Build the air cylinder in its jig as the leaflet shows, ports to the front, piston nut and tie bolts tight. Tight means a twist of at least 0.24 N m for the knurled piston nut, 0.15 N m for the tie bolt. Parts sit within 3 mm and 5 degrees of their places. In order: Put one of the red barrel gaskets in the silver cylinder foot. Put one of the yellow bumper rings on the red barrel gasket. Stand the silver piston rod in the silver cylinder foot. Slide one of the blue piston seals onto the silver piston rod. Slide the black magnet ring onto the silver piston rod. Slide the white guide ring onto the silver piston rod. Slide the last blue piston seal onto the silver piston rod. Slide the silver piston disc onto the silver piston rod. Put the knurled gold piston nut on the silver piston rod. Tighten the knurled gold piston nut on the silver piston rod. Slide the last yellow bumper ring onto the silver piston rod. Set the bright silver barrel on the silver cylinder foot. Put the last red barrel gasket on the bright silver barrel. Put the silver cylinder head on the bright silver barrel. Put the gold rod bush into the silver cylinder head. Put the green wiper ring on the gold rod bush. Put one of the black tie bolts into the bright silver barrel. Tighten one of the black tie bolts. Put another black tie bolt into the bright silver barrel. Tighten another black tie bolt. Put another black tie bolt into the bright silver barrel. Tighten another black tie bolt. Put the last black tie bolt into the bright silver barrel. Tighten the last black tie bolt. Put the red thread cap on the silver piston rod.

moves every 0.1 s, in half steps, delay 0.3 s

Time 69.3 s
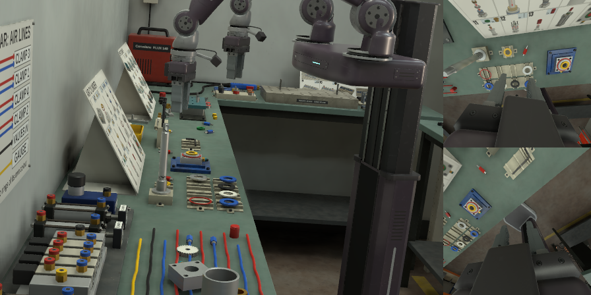C513 R514574808500600500544500590040e534449806 L477585709500600501525499597045e527479709

L487526405499512502500
L488522413499510502500
L491510427497508501500
L496500459
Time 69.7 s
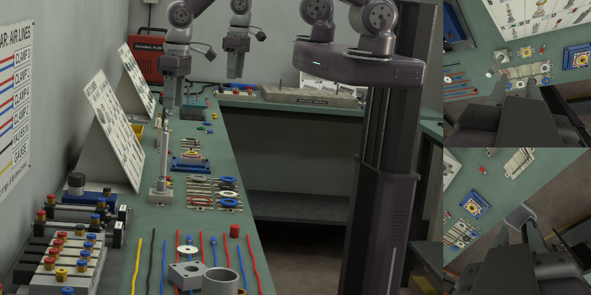C513 R514574807500600500544500590040e534449806 L473583685500600501534499594042e527484694

L502498489
L503498499
L502498501500500500500
hold
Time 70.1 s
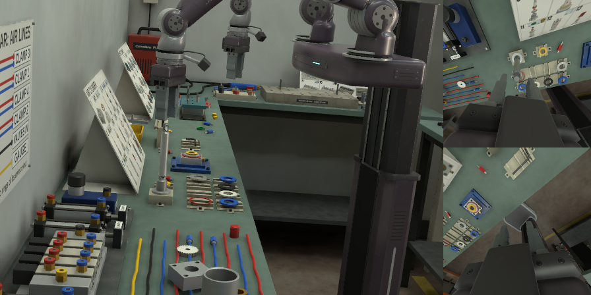C513 R514574807500600500544500590040e534449806 L471585672500600500539500592042e526488689

hold
L506528499
L508556498
L506562499
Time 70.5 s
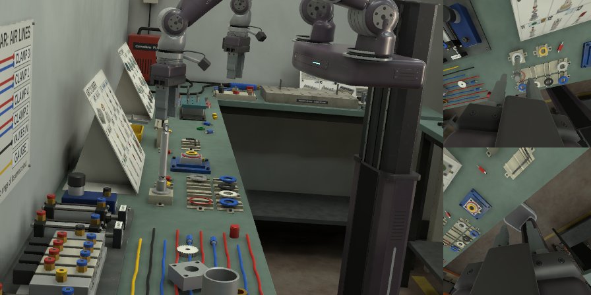C513 R514574807500600500544500590040e534449806 L471585672500600500539500592042e526488689

L504556501
L504540501
L504524501
L502510501
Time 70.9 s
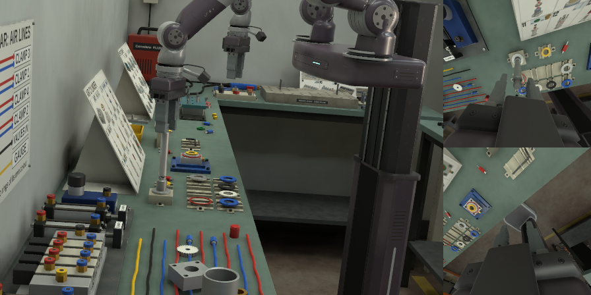C513 R515574807500600500544500590040e534449806 L472595672500600500539500592042e524495688

L502502501
hold
L503498499500500500460
L503498499500500500460
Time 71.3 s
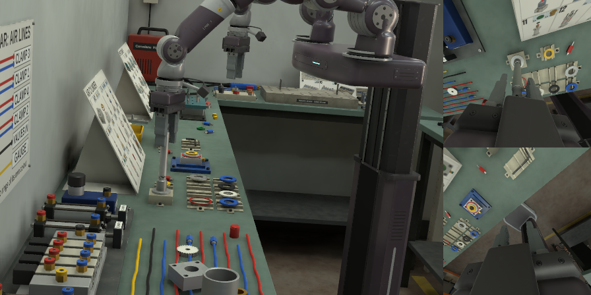C513 R514574807500600500544500590040e534449806 L472601672500600500539500592042e524500688

L503498499499500502469
hold
hold
hold
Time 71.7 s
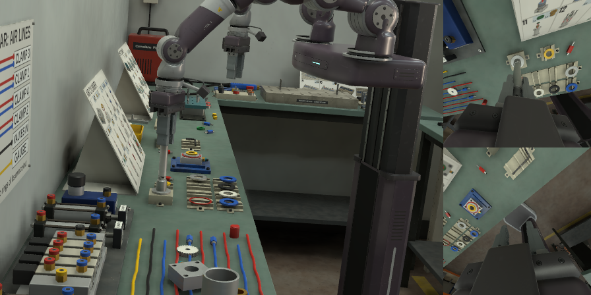C513 R514574807500600500544500590040e534449806 L472601672500600500539500592020e524499688

L503464502
L505432511
L509426540
L517438572
L519456590
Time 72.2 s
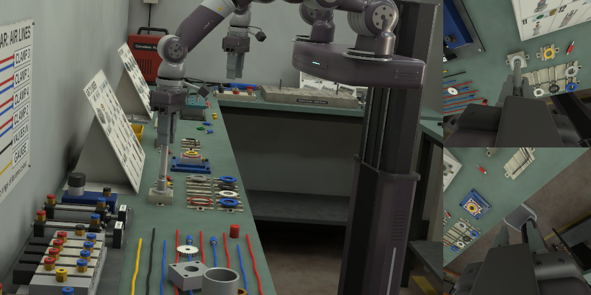C513 R514574807500600500544500590040e534449806 L472599672500600500539500592020e524497688

L517474593
L516484595
L514486594
L518486596
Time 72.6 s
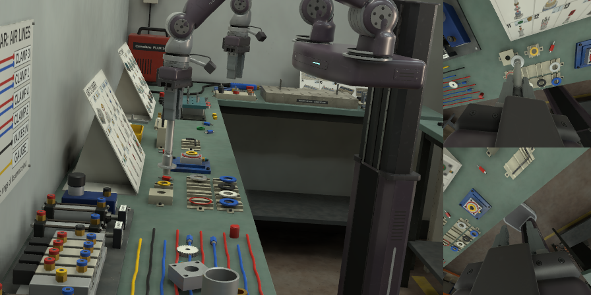C513 R515573807500600500544500590040e534449806 L475587686499600499539501592020e527483696

L518484599
L520482600
L521482601
L520482600
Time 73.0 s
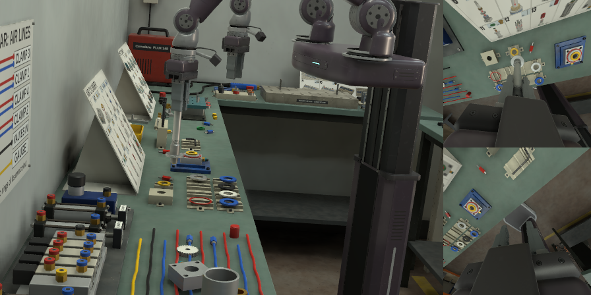C513 R514574807500600500544500590040e534449806 L478585707500600499539501592020e528478708

L519482597
L519482597
L518484596
L518490596
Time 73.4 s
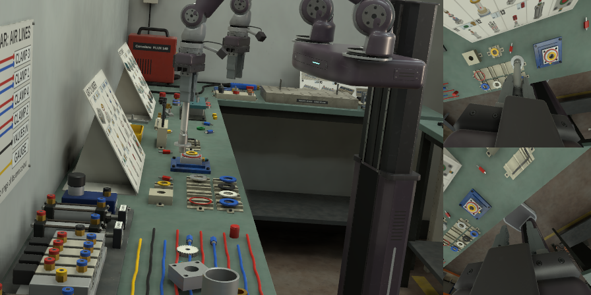C513 R514574808500600500544500590040e534449806 L482582731500600499539501592020e531474725

L519500590
L515522568
L511540541
L507528519
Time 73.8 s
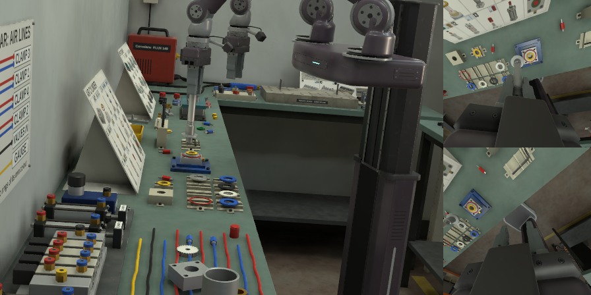C513 R514574808500600500544500590040e534449806 L486580750500600499539501592020e534475734

hold
hold
hold
hold
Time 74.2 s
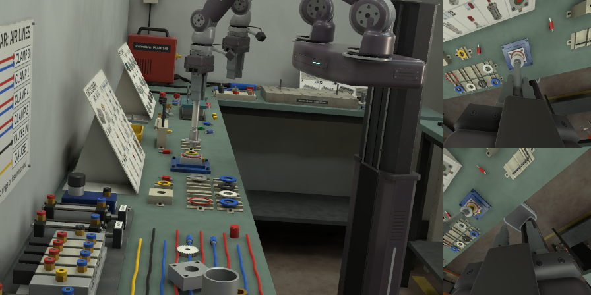C513 R514574808500600500544500590040e534449805 L488587761500600499539501592020e533481740

hold
L501506498
L502518497
L502522497
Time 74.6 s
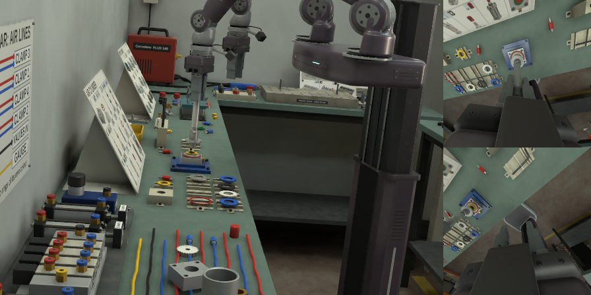C513 R514574808500600500544500590040e534449806 L488587761500600500539501592020e533480740

L501522498
L503522499
L503516499
L504506498
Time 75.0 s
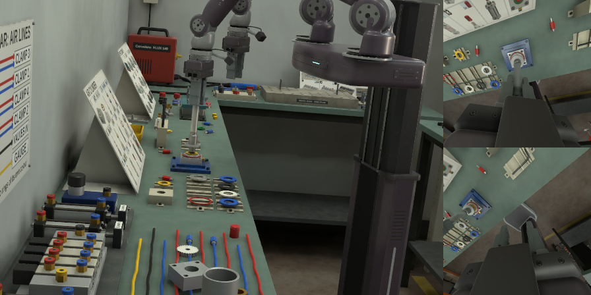C513 R514574808500600500544500590040e534449806 L487592761500600500539501592020e532485741

L504498498
hold
hold
hold
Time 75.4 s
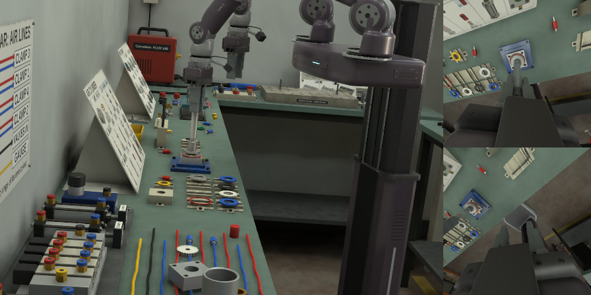C513 R514574808500600500544500590040e534449806 L487595761500600500539501592020e531487741

hold
hold
L504494498
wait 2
L504498498501500498522
hold
L504498498500500500500
hold
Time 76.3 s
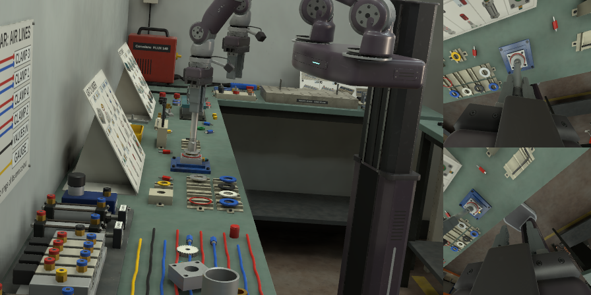C513 R514574808500600500544500590040e534449806 L487595761500600500539500592028e531487741

L503498499
L503498499
hold
hold
L503464499
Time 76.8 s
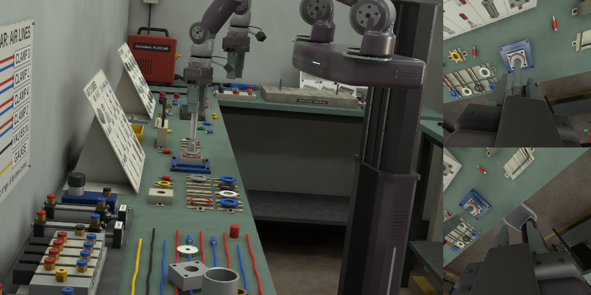C513 R514574808500600500544500590040e534449806 L487595761500600500539500592042e531487741

L506428499
L510418492503498507500
L518430481506498513503
L531480461508496520500
L539532445511492524506
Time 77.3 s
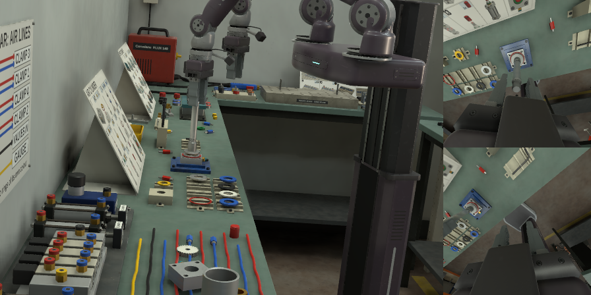C513 R514574808500600500544500590040e534449806 L488588761500600500539500592042e533481740

Re502500501 L539556442511490527500e498498477
L539562449511492527504e496518481
Re496500499 L538568451510492528500e496542481
L537572445509492530505
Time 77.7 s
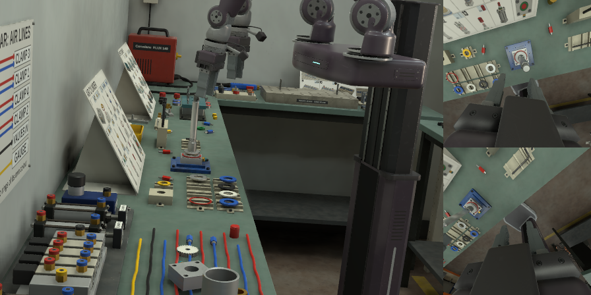C513 R515574808500600500544500590040e534449806 L493584753485599506535500593049e539470735

L534570446508490532500
L534572448508490532500
L534570448508488532500
L534568448508488532500
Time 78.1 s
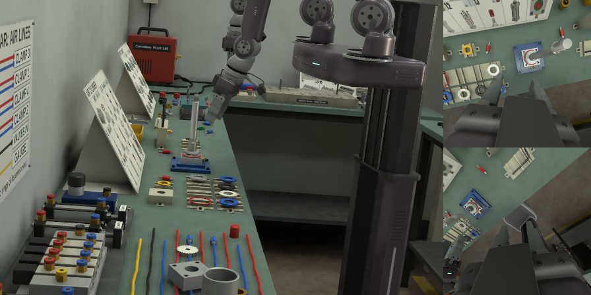C513 R514573808500600500544500590040e534449806 L501599742464592512529499596058e537478730

L535560451504488529500
L533550457503490524505
L522530474502494516500
L508508491501498506497
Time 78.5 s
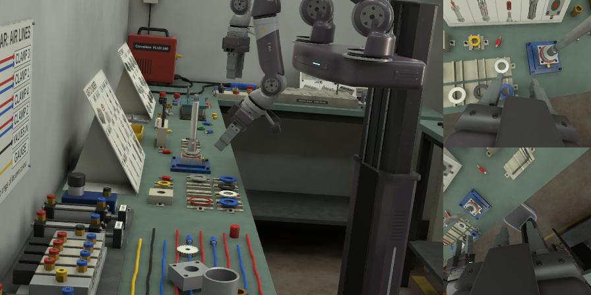C513 R514574808500600500544500590040e534449806 L508615731442581513521499598058e532500725

L503500499
hold
hold
hold
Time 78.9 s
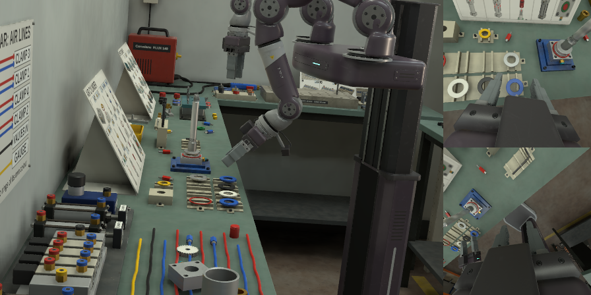C513 R514574807500600500544500590040e534449806 L512622725433573511517500599060e533513721

hold
hold
hold
L502500501
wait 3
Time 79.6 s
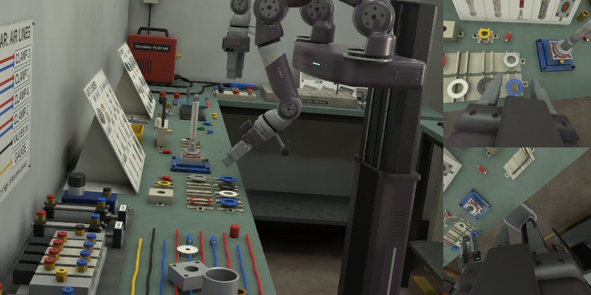C513 R514574808500600500544500590040e534449806 L512622725433573511517500599060e533513721

L503522499
L504544501499498502500
L506548499
L506542499
L503530499
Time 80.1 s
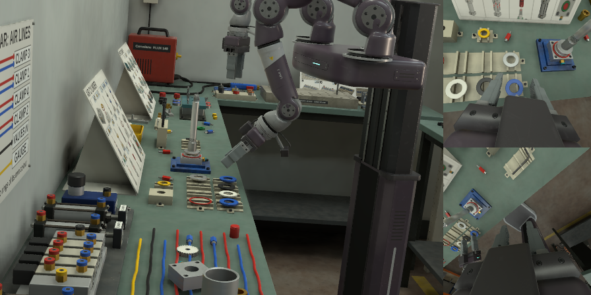C513 R514574808500600500544500590040e534449806 L512624725433573511517500599060e533515721

L503516499
L504506498
hold
hold
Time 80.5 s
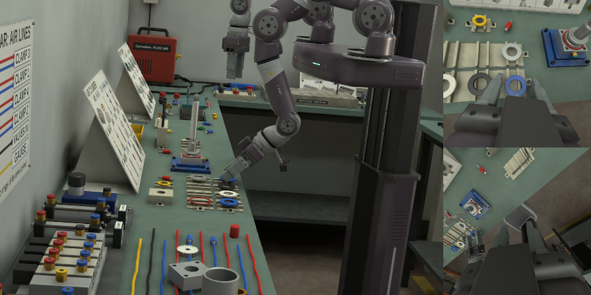C513 R514574808500600500544500590040e534449806 L512634725432573510516500599060e534526722

L503498499500500500460
L503498499500500500460
L503498499500500500460
L503498499500500500490
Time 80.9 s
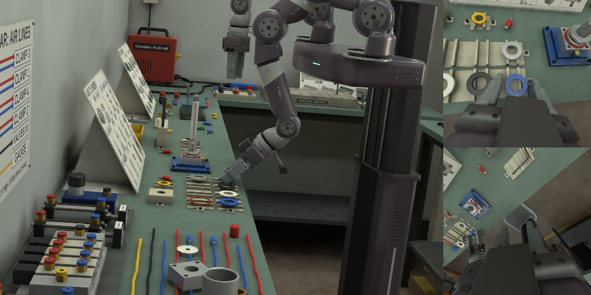C513 R514574808500600500544500590040e534449806 L512635725432573511516500599060e534526722

L503498499500500500490
L503498499500500500490
hold
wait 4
L501466503500502500500
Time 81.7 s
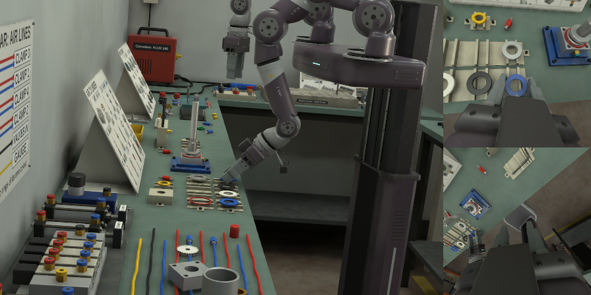C513 R514574808500600500544500590040e534449806 L513634725433573510516500599047e534526722

L494434508
L484420520500506500500
L472414534502510501500
L467412543502512501500
L466414547500512500500
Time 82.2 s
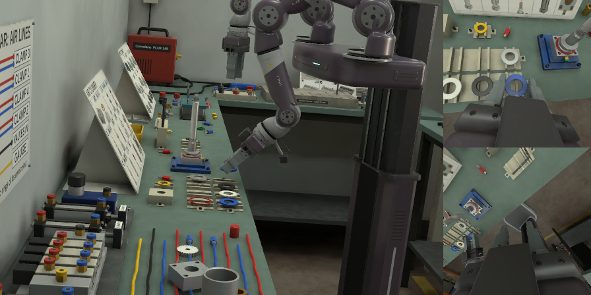C513 R514574808500600500544500590040e534449806 L511623727433573512518500598047e533514724

L466414547500510500500
L468414544500510500500
L468412544500510500500
L467412545502510501500
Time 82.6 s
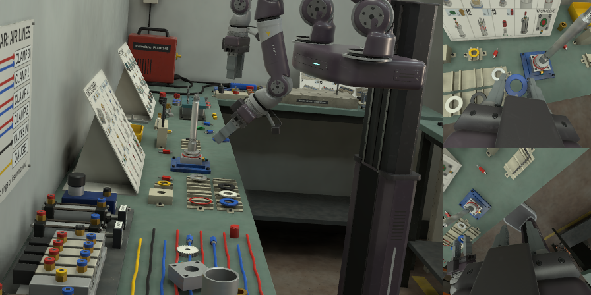C513 R514574808500600500544500590040e534449806 L503604737434573517526500597047e536493729

L466414547502510501500
L463420552500510500500
L460430560500510500500
L459444562500510500500
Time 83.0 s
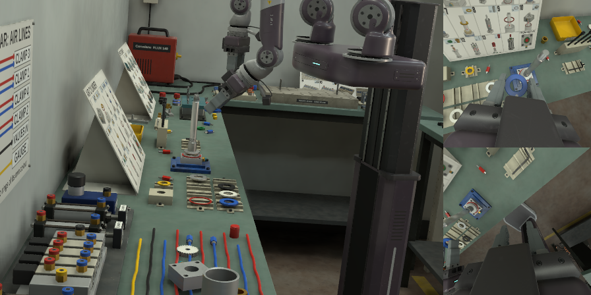C513 R514574808500600500544500590040e534449806 L496585747435573523533500594047e542474731

L467484550500508500500
L475520534502506501500
L487520516
L499506502
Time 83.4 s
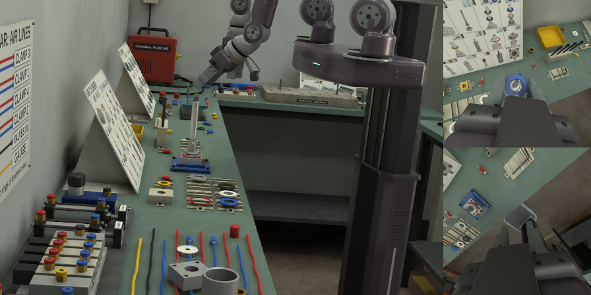C513 R515574808500600500544500590040e534449806 L487575760438574526539501592047e546468734

hold
hold
hold
hold
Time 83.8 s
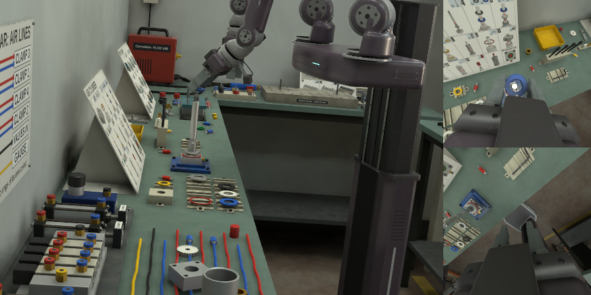C513 R514574808500600500544500590040e534449806 L485578762438573528541500591047e544471736

L499502497
L498508496
L499516497501500503500
L504526498
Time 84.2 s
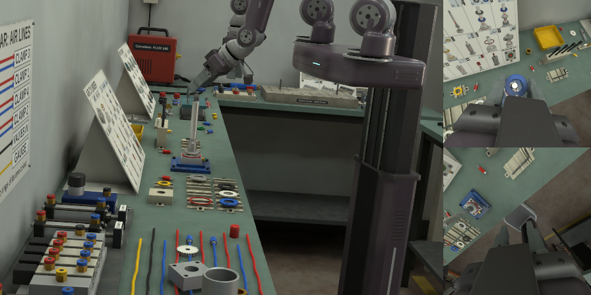C513 R514574808500600500544500590040e534449806 L485578762438573528541500591047e544471736

L507542497
L507556497
L504570498
L503580499
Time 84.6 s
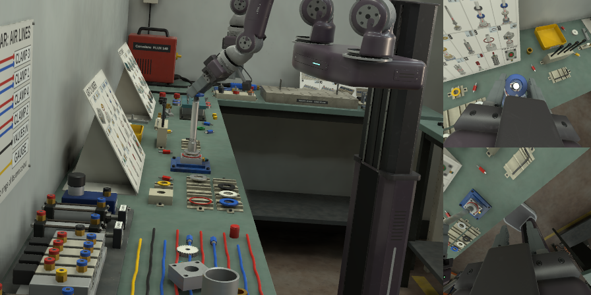C513 R514574808500600500544500590040e534449806 L485585762437573528541500591047e541477737

L504584498
L505580496
L505568496
L504554498
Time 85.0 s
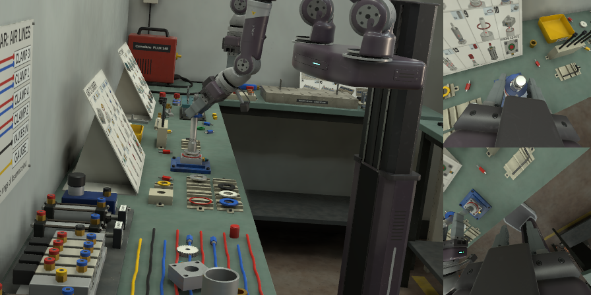C513 R514574808500600500544500590040e534449806 L484602762437572528541500591047e535493739

L504538498
L504522498
L503510499
hold
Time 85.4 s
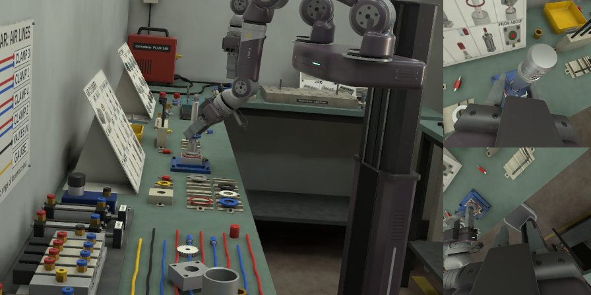C513 R514574808500600500544500590040e534449806 L485614762437572528541500591047e533504740

hold
hold
hold
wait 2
L501496498
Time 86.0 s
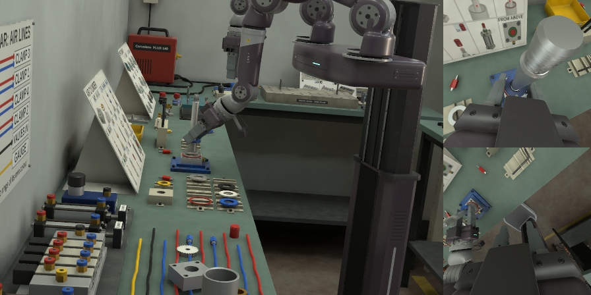C513 R514574808500600500544500590040e534449806 L485617762437572528541500591047e533507740

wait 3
L504500498
L504502498499500497500
L504508498
L503514499500500500500
L503518499
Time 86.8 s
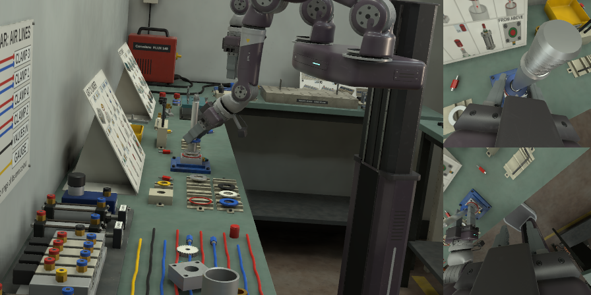C513 R514574808500600500544500590040e534449806 L485617762437573528541500591047e533507740

L504518498
L504516498
L504514498500500500514
L503508499
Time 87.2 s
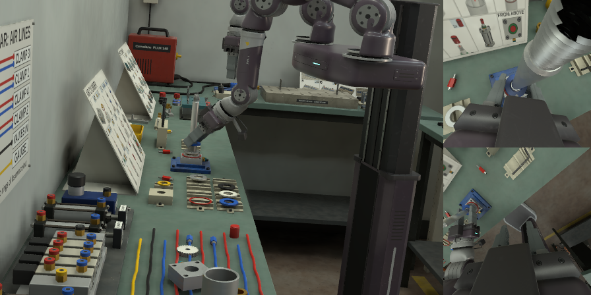C513 R514574808500600500544500590040e534449806 L485621762438573528541500591047e533511740

hold
hold
L504498498
hold
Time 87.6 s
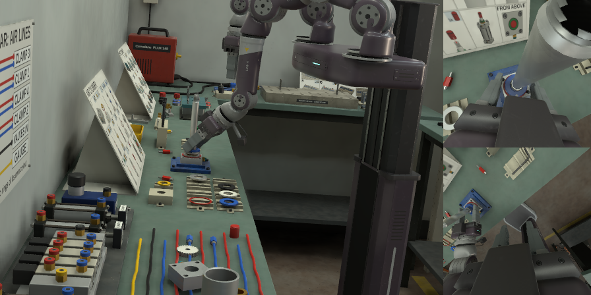C513 R514574808500600500544500590040e534449806 L485623762438573528541500591061e532513741

hold
L531480487
L559464470
R504498498 L563468446502494501500
L555482421500488500500
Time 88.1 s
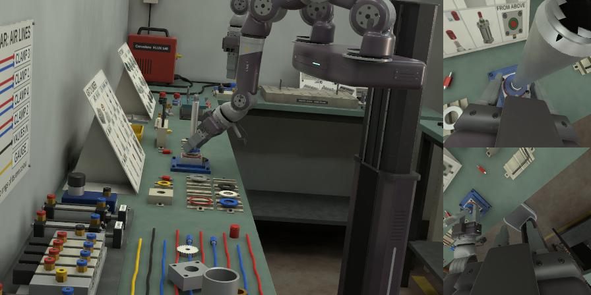C513 R514574808500600500544500590040e534449806 L486623761438573528541500591061e533513741

L542496405500482500500
L531508396500476500500
L528512394500472500500
L531512393500472500500
